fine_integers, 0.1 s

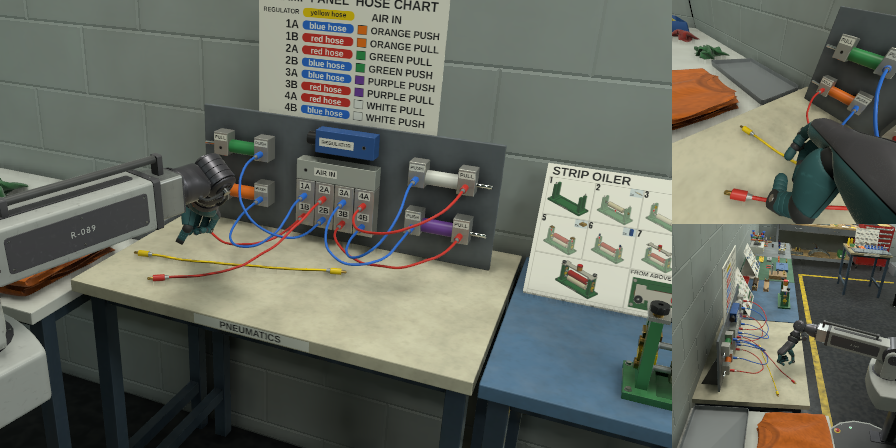R 598 49 89, -25 30 -92, 85 51 -7, 6, tips 17 30 104, 18 66 105, 7 36 87, -8 31 79, -18 32 70. Base. Camera -445 -954 719, 80 47 -38, 52 -85 4
59792,4886,8898,-13739,-23922,-1864,610,1738,2973,10431,1822,6566,10486,653,3600,8686,-828,3087,7852,-1794,3219,7022,0,0,0

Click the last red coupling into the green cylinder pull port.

56645,6573,5623,-10801,-25072,-1452,603,1730,2960,10433,1769,6631,10449,650,3587,8730,-828,3078,7811,-1772,3212,7036,-1,5,1
